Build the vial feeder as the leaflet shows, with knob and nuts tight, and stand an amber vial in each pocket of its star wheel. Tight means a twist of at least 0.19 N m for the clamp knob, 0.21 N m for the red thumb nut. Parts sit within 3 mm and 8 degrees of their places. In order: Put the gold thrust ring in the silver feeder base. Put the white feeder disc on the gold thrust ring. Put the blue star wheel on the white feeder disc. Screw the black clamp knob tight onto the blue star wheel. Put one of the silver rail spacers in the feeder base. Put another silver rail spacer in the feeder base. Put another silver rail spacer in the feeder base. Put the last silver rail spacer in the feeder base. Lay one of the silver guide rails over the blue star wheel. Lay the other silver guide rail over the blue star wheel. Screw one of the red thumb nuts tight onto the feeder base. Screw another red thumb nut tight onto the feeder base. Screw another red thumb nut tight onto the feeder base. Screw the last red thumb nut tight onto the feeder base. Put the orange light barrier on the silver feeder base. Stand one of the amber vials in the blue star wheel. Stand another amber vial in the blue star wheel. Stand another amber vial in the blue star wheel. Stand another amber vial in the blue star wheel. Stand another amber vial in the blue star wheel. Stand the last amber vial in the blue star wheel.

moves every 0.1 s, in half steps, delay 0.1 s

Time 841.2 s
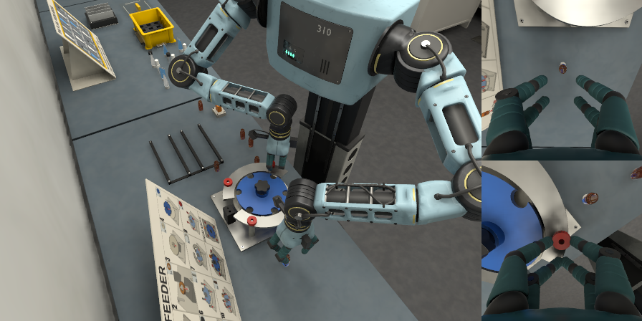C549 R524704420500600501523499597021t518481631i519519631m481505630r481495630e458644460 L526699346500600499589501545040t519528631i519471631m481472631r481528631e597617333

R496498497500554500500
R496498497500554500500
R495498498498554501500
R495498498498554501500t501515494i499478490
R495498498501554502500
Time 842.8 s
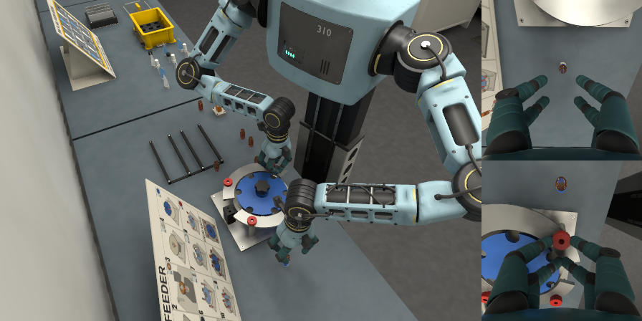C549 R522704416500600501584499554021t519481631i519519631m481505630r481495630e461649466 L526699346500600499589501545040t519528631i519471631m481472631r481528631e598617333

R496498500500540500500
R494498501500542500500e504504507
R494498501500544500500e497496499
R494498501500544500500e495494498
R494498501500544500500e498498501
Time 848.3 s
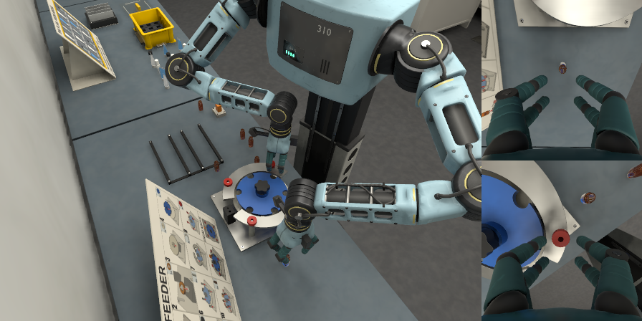C549 R524702421499600501522500598042t519471631i519529631m481529631r481471631e456640457 L526699346500600499589501545040t519528631i519471631m481472631r481528631e597617333

R501500511500448500500
R500500509500448500500
R498500510500448500500
R498498510500448500500
R498498510500450500500
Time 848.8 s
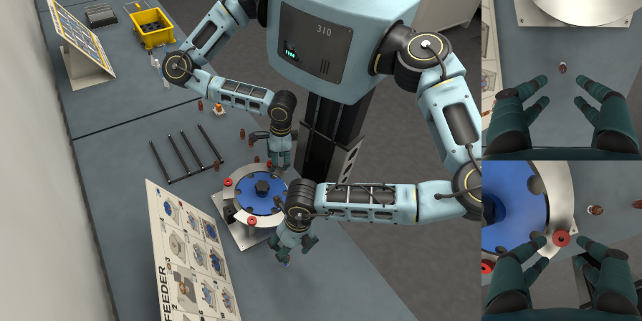C549 R525702422499600500486500599042t519471631i519529631m481529631r481471631e454637454 L526699346500600499589501545040t519528631i519471631m481472631r481528631e597617333

R498498510500450500500
R497500508500450500500
R496500509502448499500
R496500509500448500500
R495500512500448500500
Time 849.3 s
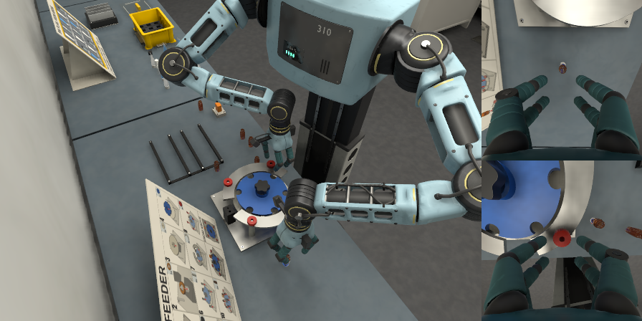C549 R524702424499600500453499588042t519471631i519529631m481529631r481471631e453633451 L526699346500600499589501545040t519528631i519471631m481472631r481528631e598617333

R496502511500448500500
R496502509500448500500
R496504509500448500500
R495504507500450500500
R493506508500450500500
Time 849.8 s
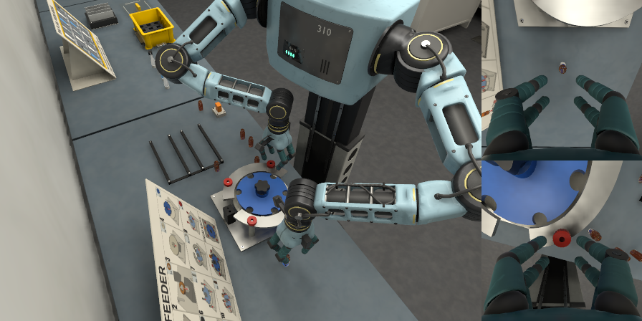C549 R523702426499600500425499566042t519471631i519529631m481529631r481471631e452629449 L526699346500600499589501545040t519528631i519471631m481472631r481528631e598617333

R493506508500450500500e495472482
R493506508500456500500e496476484
Re497482490
hold
hold
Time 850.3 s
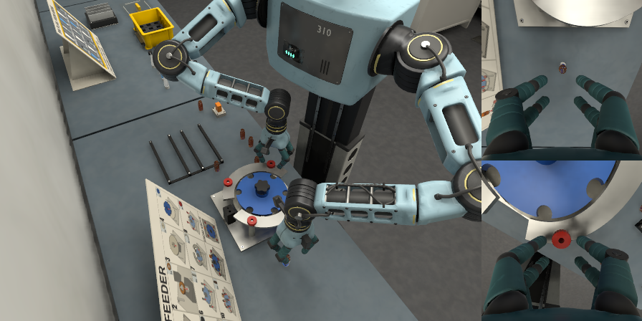C549 R521703427499600499410499543042t519471631i519529631m481529631r481471631e451625446 L526699346500600499589501545040t519528631i519471631m481472631r481528631e598617333

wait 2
R500500500t500505500i500495500m500495500r500505500
hold
R499500498t500505500i500495500r500505500
Rt500505500i500495500m500495500r500505500
Rt500505500i500495500m500495500r500505500
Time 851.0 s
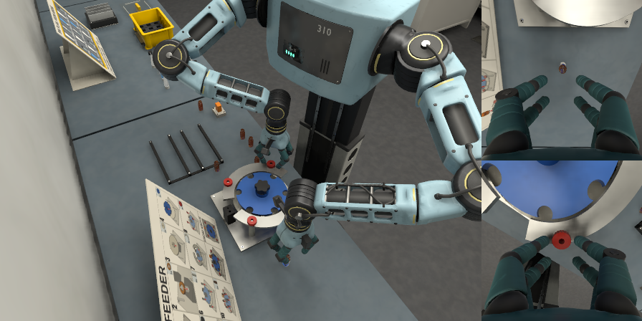C549 R521704427499600500409499542034t519475631i519525631m481525631r481475631e451624446 L526699346500600499589501545040t519528631i519471631m481472631r481528631e598617333

Rt500505500i500495500m500495500r500505500
Rt500505500i500495500m500495500r500505500
Rt499500500i500499500m500495500r500505500
Rt500499500m500495500r500505500
Rm500495500r500505500
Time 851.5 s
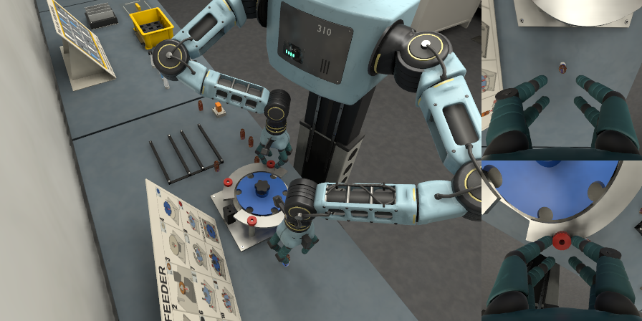C549 R521704427499600500409499542025t519480631i519521632m481518631r481482631e451624446 L526699346500600499589501545040t519528631i519471631m481472631r481528631e598617333

Rm500495500r500505500
Rm500495500r500505500
Rm500495500r500505500
Rm500495500r500505500
R501500502500508500500m500495500r500505500
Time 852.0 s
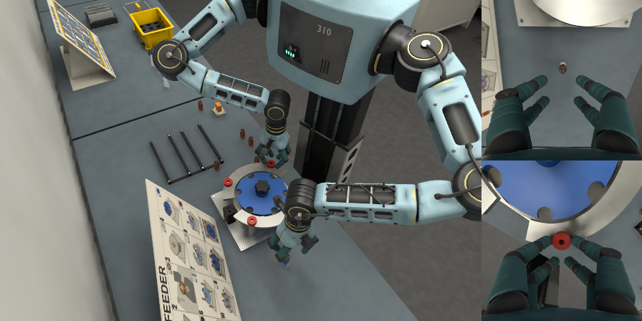C549 R521704427499600500409499542026t519478631i519521631m481511631r481489631e451624446 L526699346500600499589501545040t519528631i519471631m481472631r481528631e598617333

R504500503500522500500m500495500r500505500
R507500501500538500500t500503499i500495499m500497499r500503499
R509500500500546500500t500509497i500487496m500490495r500510495
R508500498500550500500t500510497i500485495m500489494r500511494
R507500496500552500500t500510497i500484494m500487493r500513493
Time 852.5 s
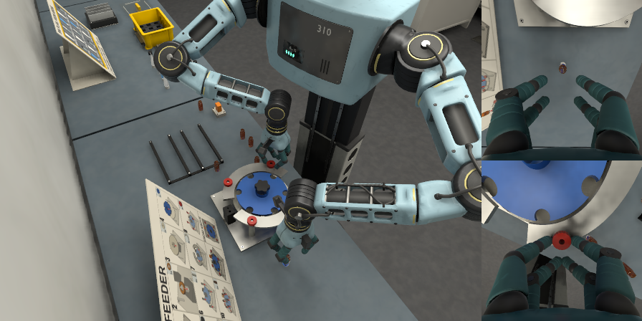C549 R522704427499600500415499552025t519479631i519521631m481507631r481493631e451626447 L526699346500600499589501545040t519528631i519471631m481472631r481528631e598617333

R506500495500552500500i500484494
R504500496500552500500i500483494r500513493
R504500496498552501500m500487493
R504498496498552501500t500510497r500514493
R504498496498552501500i500483493r500514492
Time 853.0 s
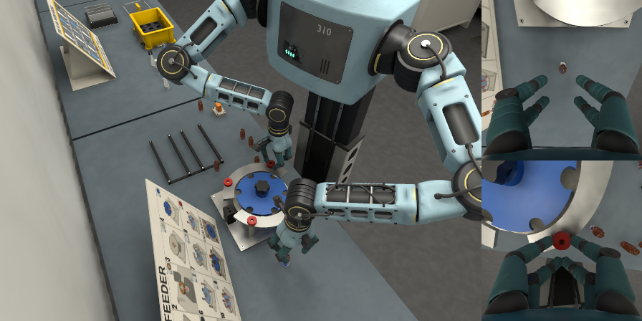C549 R523704425499600501441499581022t519481631i519519631m481506630r481495630e452631450 L526699346500600499589501545040t519528631i519471631m481472631r481528631e598617333

R504498496500552500500i500482493m500486492
R504498494500552500500t500510496r500515492
R504500494500552500500t500511496i500481493m500485492
R501500493500552500500
R502500495500552500500i500480492m500484491r500516491
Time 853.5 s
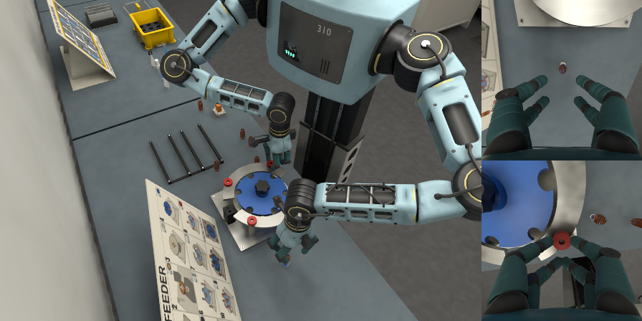C549 R524704423499600501473499596022t518481630i519519631m481506630r481495630e454635453 L526699346500600499589501545040t519528631i519471631m481472631r481528631e597617333

R502500495500552500500
R502500495498552501500t501513495i500478490m500482489r500518489
R501500493498552501500i500477490r500519489
R501498493498552501500
R502498495500546500500i499477490
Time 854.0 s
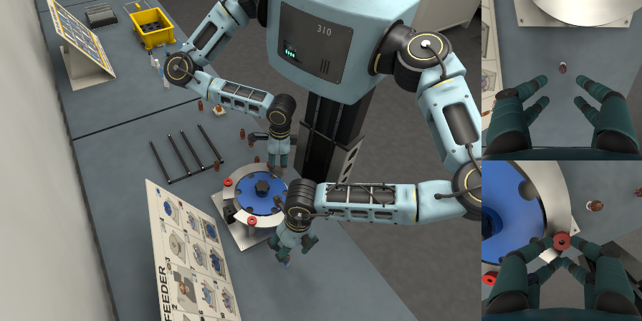C549 R524704421499600501507499600021t518482630i519519631m481505630r481495630e455639456 L526699346500600499589501545040t519528631i519471631m481472631r481528631e597617333

R500498496500536500500
R501500497500526500500
R499500498500522500500
R502500504500494500500
hold
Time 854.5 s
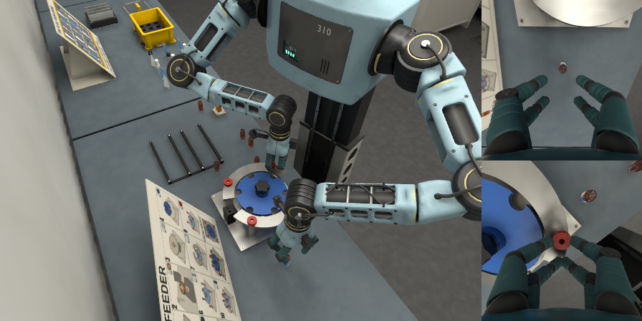C549 R524704420500600501531499595021t518482630i519519631m481505630r481495630e457642458 L526699346500600499589501545040t519528631i519471631m481472631r481528631e597617333

hold
hold
hold
Rt500516494i499473487m500478486r500522486
Rt500522490i499465480m500471479r500530478
Ri499464479m500470478r500531477
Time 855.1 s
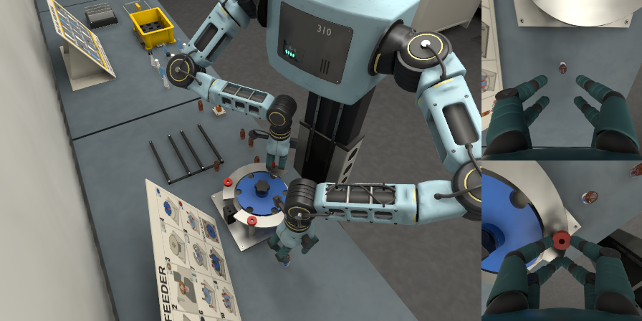C549 R524704420500600502526499597020t518482630i519519631m481505629r481495630e457641457 L526699346500600499589501545040t519528631i519471631m481472631r481528631e597617333

Rt500523489i499464479m500469478
Ri499464479
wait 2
R500498500500512500500
R499498498500524500500i499464479
R499498498500524500500i499464479
Ri499463479
Ri499464479
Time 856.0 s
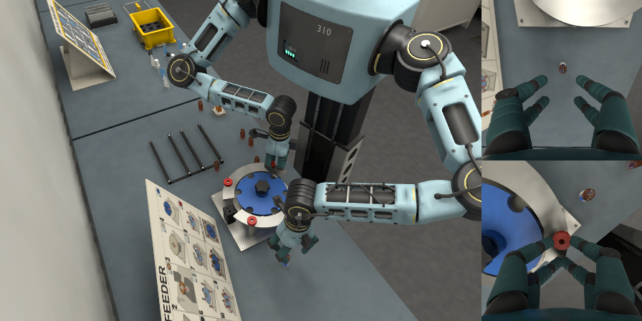C549 R524704419500600502535498594020t518482630i519519631m481505629r481495630e457642458 L526699346500600499589501545040t519528631i519471631m481472631r481528631e598617333

Ri498464479
Ri498464479
Ri498463479
R501500502498504501500t501522490i498463479
R500500500498514501500i498463479
R499498498498524501500i498464479
R499498498500522500500i498464478
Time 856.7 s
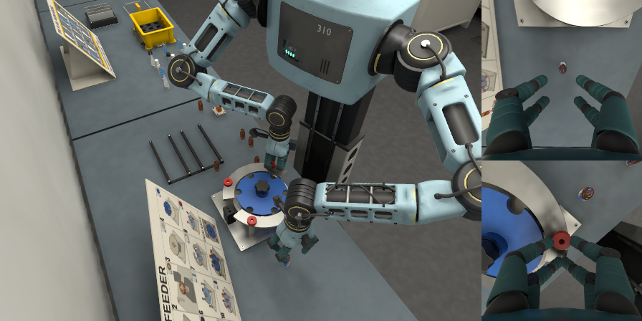C549 R524704419500600501539499592020t518482630i519519631m481505629r481495630e457642459 L526699346500600499589501545040t519528631i519471631m481472631r481528631e597617333

Ri498464479
Ri498464479
R500498500500504500500i497464479
Ri497464479
Ri497464479
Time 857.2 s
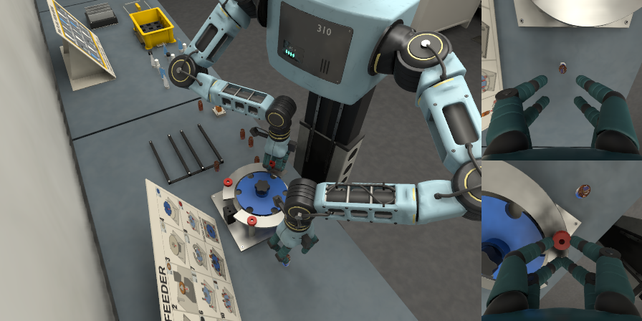C549 R524704419500600502546499589020t518482630i519519631m481505629r481495630e458643460 L526699346500600499589501545040t519528631i519471631m481472631r481528631e597617333

R500498500500504500500i497463479
R500498500500514500500i497463479
R499498498500524500500i497463478
R499498498498522501500i497463478
Ri497464478
Ri497463478
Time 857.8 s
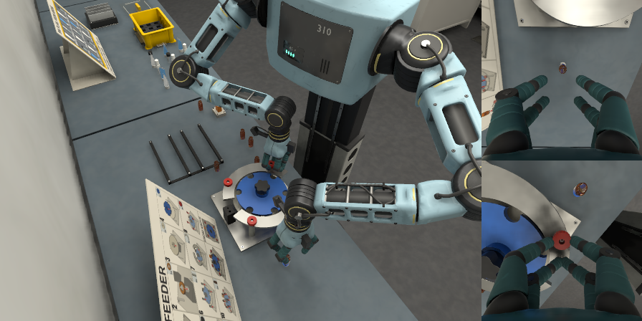C549 R523704418500600502553498585020t518482630i519519631m481505629r481495630e458644460 L526699346500600499589501545040t519528631i519471631m481472631r481528631e597617333

R500498500500504500500i497463478
Rt502522490i496463478
Ri496463478
R500498500500504500500i496463478
R500500500500514500500t501522490i496463478
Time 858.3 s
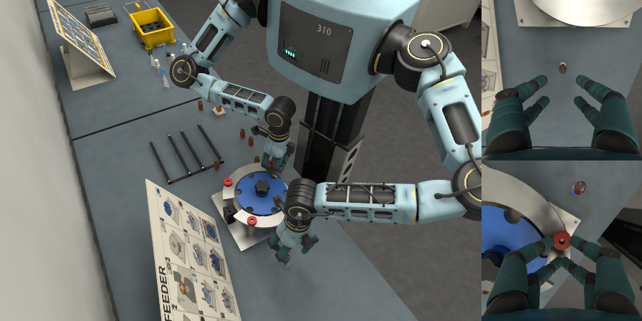C549 R523704418501600501555499583020t518482630i519519631m481505629r481495630e458644461 L526699346500600499589501545040t519528631i519471631m481472631r481528631e597617333

R499500498500524500500i496463478
R499500498501522502500i496463478
R500500500499516503500i496463478
Ri496463478
Ri496463478
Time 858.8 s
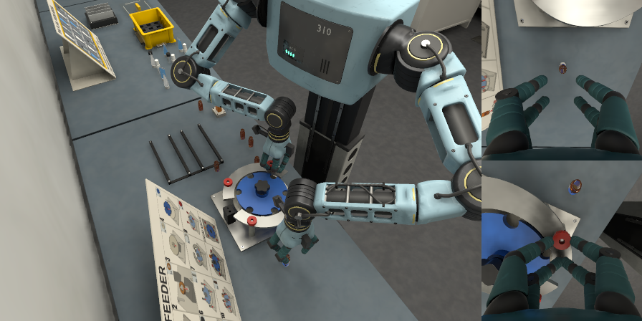C549 R523704418500600502563498577020t518482630i519519631m481505629r481495630e459645461 L526699346500600499589501545040t519528631i519471631m481472631r481528631e597617333

Ri496463478
Ri496463478
Rt501517493i498471485m500476484r500525484
Rt500506499i499489497m500491496r500509496
Rt500499500i500501500m500501500r500499500
Rt500497500i500503500m500503500r500497500
Rt500495500i500505500m500505500r500495500
Rt500488500i500511499m500519500r500481500
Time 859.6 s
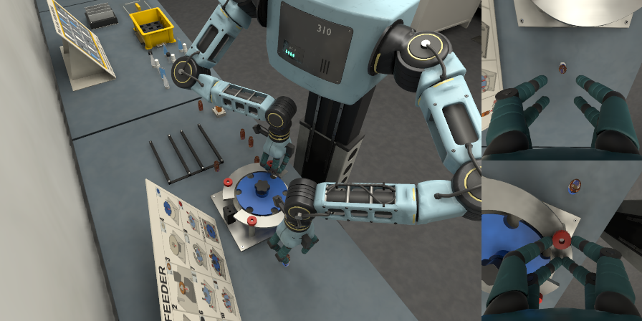C549 R523704417500600501564499577025t518480630i519521631m481507630r481493630e459645461 L526699346500600499589501545040t519528631i519471631m481472631r481528631e597617333

Ri500511500m500519501r500481501
Rt500496501i500504500m500516501r500484501
hold
Rr500496500
Rm500502500
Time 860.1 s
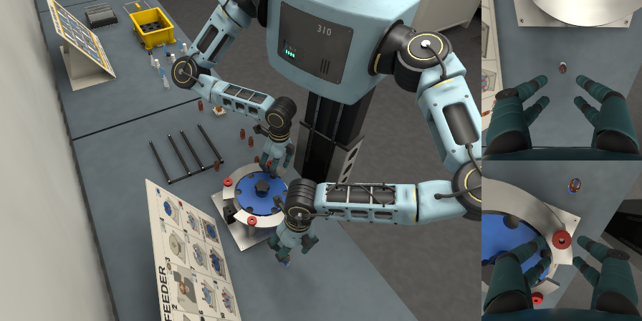C549 R523704417500600501565499576043t518470631i519530631m481526631r481474631e459645461 L526699346500600499589501545040t519528631i519471631m481472631r481528631e597617333

R501496502i500499500
R501494502
R499484503
R499474503
R499476503
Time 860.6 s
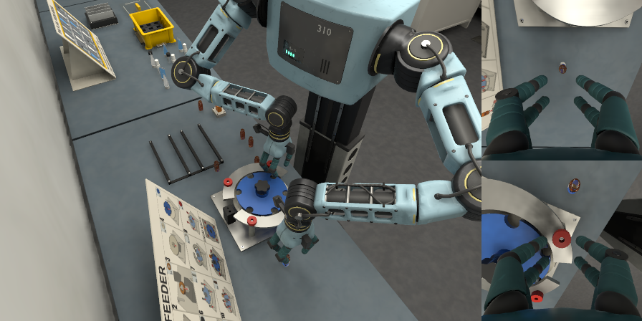C549 R523703417500600501565499576040t518472631i519528631m481528631r481472631e459645461 L526699346500600499589501545040t519528631i519471631m481472631r481528631e597617333

hold
hold
hold
hold
R491490505500502500500t501502500i500499500m500499500r500501500
R480480505500504500500t501506499i500493499m500493499r500508499
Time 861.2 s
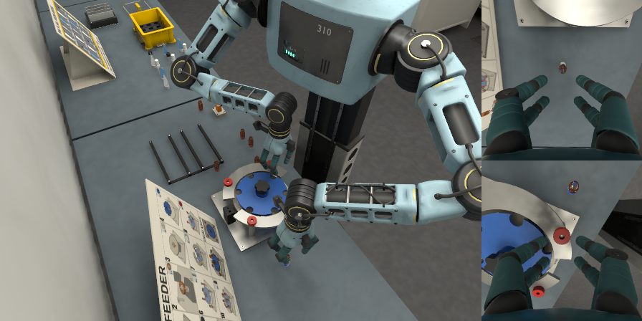C549 R523700417500600501565499576040t518472631i519528631m481528631r481472631e459645461 L526699346500600499589501545040t519528631i519471631m481472631r481528631e597617333

R462468510500506500500t500501500i500499500m500499500r500501500
R444466517500508500500t500501500i500499500m500499500r500501500
R421474531500510500500t500499500r500498500
R401484543500512500500
R387496555500512500500
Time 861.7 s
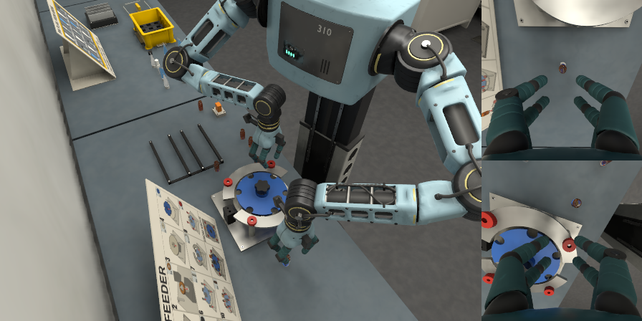C549 R513695420500600501568499573035t519474631i519526631m481525631r481475631e453641466 L526699346500600499589501545040t519528631i519471631m481472631r481528631e598617333

R380502560500512500500
R378504564503512501500
R379504566501512502500
R382504573501512502500
R392504584501512502500
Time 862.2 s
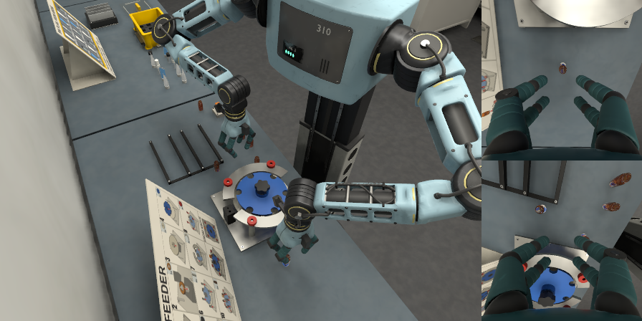C549 R490695432501600501574499567035t519474631i519526631m481525631r481474631e444629490 L526699346500600499589501545040t519528631i519471631m481472631r481528631e598617333

R406506597500512500500
R420506608500512500500
R429508617500512500500
R435508620501512502500
R438508621501512502500
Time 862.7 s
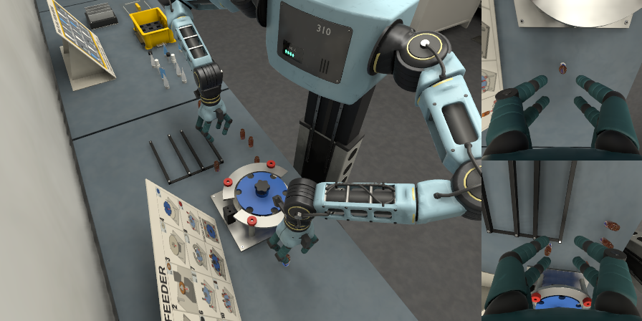C549 R472697451501600501579499561035t519474631i519526631m481525631r481474631e447611516 L526699346500600499589501545040t519528631i519471631m481472631r481528631e598617333

R442506621501512502500
R445508617501510502500
R453508616501510502500e561424554
R478510616501510502500
R506508618500512500500
